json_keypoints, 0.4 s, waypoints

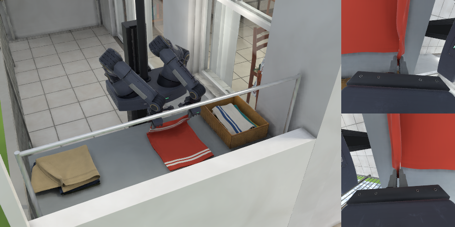R 390 -117 908, -34 0 -94, 94 1 -34, 6. L 389 111 908, -34 0 -94, -94 -1 34, 5. Base. Camera 1801 -671 2143, -72 34 -60, 43 90 0
{"right": {"points": [430.2, -116.8, 1020.7, 377.8, -117.3, 912.0, 401.8, -117.1, 903.4]}, "left": {"points": [429.4, 111.8, 1020.5, 377.4, 111.3, 911.7, 400.7, 111.6, 903.4]}, "base": [0.0, 0.0, 0.000]}

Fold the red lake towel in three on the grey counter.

{"right": {"points": [473.7, -117.4, 987.4, 407.0, -117.7, 886.8, 431.0, -117.5, 874.4]}, "left": {"points": [472.8, 111.2, 987.6, 407.7, 111.0, 886.0, 429.1, 111.3, 875.2]}, "base": [0.1, 0.3, 0.000]}
